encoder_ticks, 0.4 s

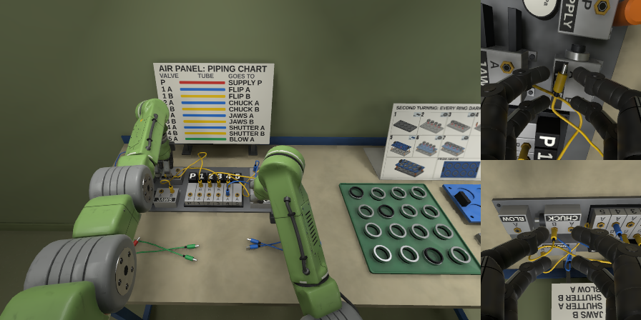R joints -20 -18 66 83 42 -136 -24, 521 -79 177, 42 0 -91, 0 100 0, 22, tips 19 -19 147, 18 19 146, -18 20 147, -18 -19 146. L joints 6 60 8 23 32 -112 -144, 699 281 86, -1 8 -100, 100 10 0, 23, tips 18 19 147, 18 -19 146, -18 -19 147, -18 19 147. Torso joints 773. Base. Head 0 46. Camera 116 1 741, 70 0 -72, 0 -100 0
1825,1845,2795,2995,2531,500,1780,22,19,-19,147,18,19,146,-18,20,147,-18,-19,146,2116,2733,2139,2315,2413,776,410,23,18,19,147,18,-19,146,-18,-19,147,-18,19,147,773,0,0,2048,2048,2568

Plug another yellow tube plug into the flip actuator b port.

1825,1845,2796,2994,2531,500,1780,22,19,-18,146,18,19,147,-18,19,146,-18,-19,146,2070,2684,2166,2363,2306,755,384,21,18,19,147,18,-19,146,-18,-18,147,-18,18,147,773,0,0,2048,2048,2569
